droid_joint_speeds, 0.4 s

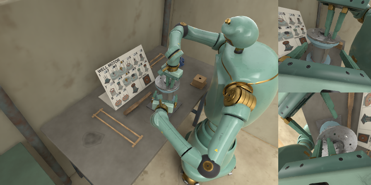R joints 114 1 -88 94 -112 111 -8, 395 73 240, 0 0 -100, 91 -42 0, 17. L joints 36 58 -36 116 152 -61 122, 407 119 199, -3 -99 -14, -100 3 0, 108. Torso joints 280. Base. Camera 374 871 952, 18 -69 -70, -97 -24 -1

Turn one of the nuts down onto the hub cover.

[0.13, 0.00, -0.11, -0.01, 0.22, -0.17, -2.06, 0.84, 0.01, 0.01, 0.01, 0.02, 0.00, 0.01, 0.02, 0.02, -0.008, 0.000, 0.000, 0.000]
